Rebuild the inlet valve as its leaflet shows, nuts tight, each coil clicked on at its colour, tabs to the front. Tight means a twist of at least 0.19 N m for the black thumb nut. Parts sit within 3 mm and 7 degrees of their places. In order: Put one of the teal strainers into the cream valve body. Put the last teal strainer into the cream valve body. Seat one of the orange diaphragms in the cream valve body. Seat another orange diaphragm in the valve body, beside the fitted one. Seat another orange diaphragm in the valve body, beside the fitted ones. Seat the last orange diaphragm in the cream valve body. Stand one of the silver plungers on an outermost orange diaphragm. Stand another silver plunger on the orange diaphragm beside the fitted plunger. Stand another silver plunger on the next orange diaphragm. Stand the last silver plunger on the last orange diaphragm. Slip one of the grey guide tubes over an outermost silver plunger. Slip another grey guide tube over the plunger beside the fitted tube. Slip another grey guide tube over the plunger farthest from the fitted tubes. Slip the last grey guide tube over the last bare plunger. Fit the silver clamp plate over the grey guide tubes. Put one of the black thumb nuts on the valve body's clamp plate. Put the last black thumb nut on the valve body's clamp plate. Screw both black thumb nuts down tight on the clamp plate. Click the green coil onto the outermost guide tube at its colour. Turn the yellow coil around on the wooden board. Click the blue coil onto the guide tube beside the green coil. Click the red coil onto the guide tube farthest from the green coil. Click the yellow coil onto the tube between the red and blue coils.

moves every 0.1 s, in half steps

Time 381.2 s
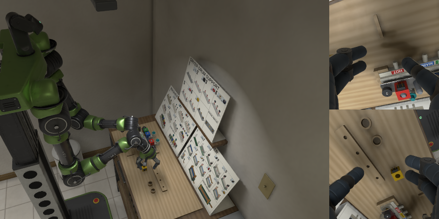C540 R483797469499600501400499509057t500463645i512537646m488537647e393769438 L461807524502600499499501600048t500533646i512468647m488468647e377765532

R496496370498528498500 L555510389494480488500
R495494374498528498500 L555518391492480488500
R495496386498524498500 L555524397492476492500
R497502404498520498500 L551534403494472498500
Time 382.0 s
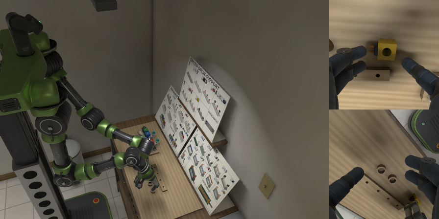C540 R484799440500600500404499528057t500463645i512537646m488537647e384769437 L477820494501600498470502595048t500533646i512468647m488468647e404748515

R496500502 L496522498
hold
hold
hold
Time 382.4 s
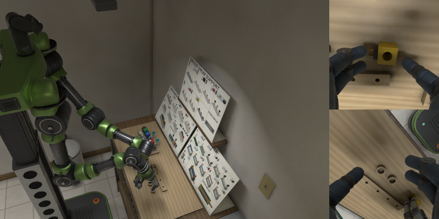C540 R483799441500600500404500528057t500463645i512537646m488537647e384769437 L477822494501600498469502595048t500533646i512468647m488468647e405747514

hold
hold
hold
L496498504
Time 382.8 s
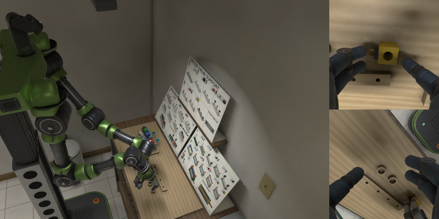C540 R483799440500600500404500528057t500463645i512537646m488537647e384769437 L477822494501600498469502595048t500533646i512468647m488468647e405746514

R496498504
hold
L498500502
hold
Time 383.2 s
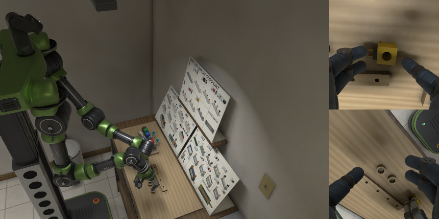C540 R483799441500600500404500528057t500463645i512537646m488537647e384769437 L477822494501600498469502595048t500533646i512468647m488468647e405747514

R498498502
hold
L498500500
L496506500502500500500
L496514500
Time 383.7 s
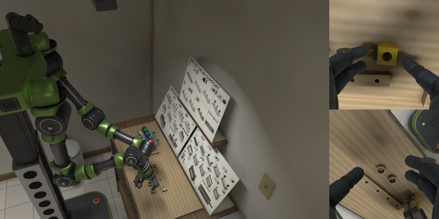C540 R483799441500600500404500528057t500463645i512537646m488537647e384769437 L477823494501600498469502595048t500533646i512468647m488468647e405746514

L494522500
L496522498
L498520498
L498512500t500491500i500506500m500506500
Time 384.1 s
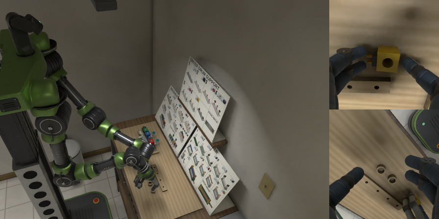C540 R483799441500600500404500528057t500463645i512537646m488537647e384769437 L477827494501600499469501595048t500533646i512468647m488468647e407745513

L498506502500498498500t500490500
Lt500495500i500506500m500506500
L496498502t500501500i500506500m500506500
L496496502500500500500m500506499
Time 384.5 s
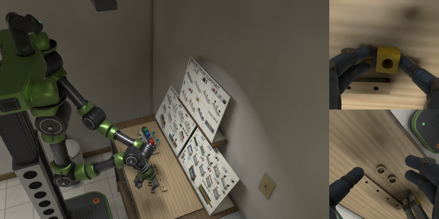C540 R483799441500600500404500528057t500463645i512537646m488537647e384769437 L477828494501600499469502595038t500528646i512474647m488474647e407745513

Lt500488497i500508498m500508498
L498498502t500478492i500514495m500513495
Lt500479493m500512496
L498492502t500485495i500511496m500511496
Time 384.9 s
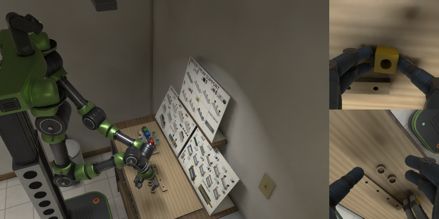C540 R483799441500600500404500528057t500463645i512537646m488537647e384769437 L477828494501600499469501595031t500524644i512476647m488475646e407745513

L498478502t500488497m500511497
L498456508500506500500i500511497
L498434518500514500500
L498424532500526500500t500486496
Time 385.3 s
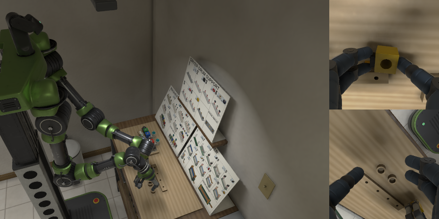C540 R483799441500600500404500528057t500463645i512537646m488537647e384769437 L477819496501600499474501596031t500524645i512476646m488476646e404747515

L499428544500534500500t500485495i500512496m500513496
L501442554500542500500t500483494i500514496m500514496
L503456558500544500500
L503466560500546500500
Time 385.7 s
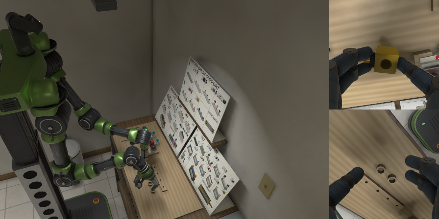C540 R483799441500600500404500528057t500463645i512537646m488537647e384769437 L477810505500600498498502600031t500524645i512476646m488476646e398753520

L503474560500546500500
L503478560500548500500
L503482560500546500500
L503484558500546498500
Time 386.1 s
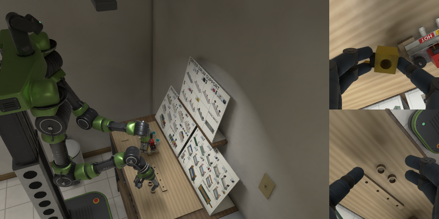C540 R483799441500600500404500528057t500463645i512537646m488537647e384769437 L478806514499600498524502597031t500524645i512476646m488476646e393758526

L503488558500546498500
L503490558500546498500
L503492560502546500500
L503494562502546500500
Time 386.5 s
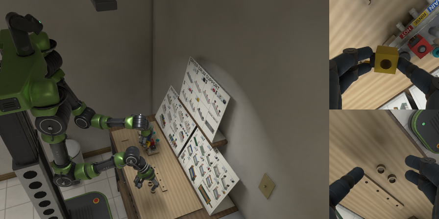C540 R483799441500600500404500528057t500463645i512537646m488537647e384769437 L479805526499600498553502585031t500524645i512476646m488476646e388761531

L505494560500548498500
L503494558500548498500
L503492558500546498500
L501492558500546500500
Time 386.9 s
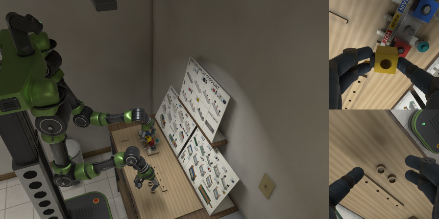C540 R483799441500600500404500528057t500463645i512537646m488537647e384769437 L480804535498600499573502568031t500524645i512476646m488476646e384763535

L501496558500546500500
L503502554500544498500
L503508550500540498500
L502516540500532498500
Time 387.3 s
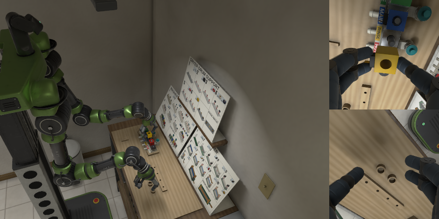C540 R483799441500600500404500528057t500463645i512537646m488537647e384769437 L481804546498600499590502544031t500524645i512476646m488476646e381764539

L500524526500520500500
L498524512500510500500
L498514504
hold
